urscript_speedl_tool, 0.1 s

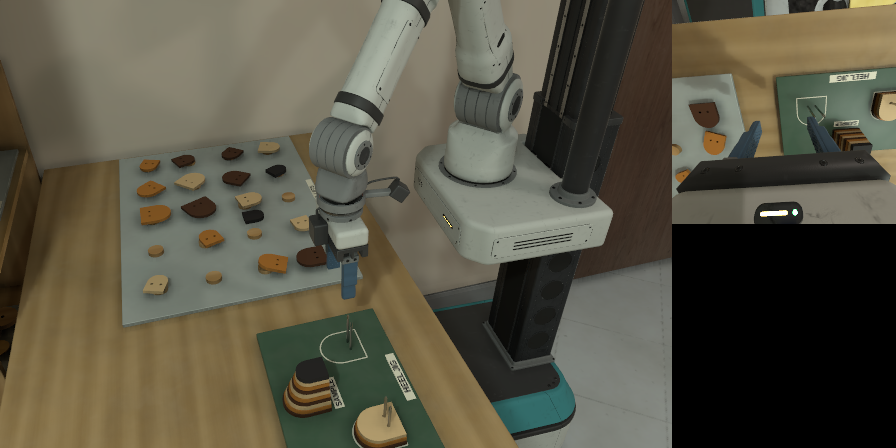R 7 603 708, 0 100 -1, 30 -1 -95, 65. Base. Camera 709, 0 58 81, 100 0 0

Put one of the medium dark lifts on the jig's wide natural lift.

speedl(in_tool([0.007, -0.293, 0.023, 0.00, 0.00, 0.00]), a=5)
rq_move(103)
set_base([0.000, 0.000, 0.00])
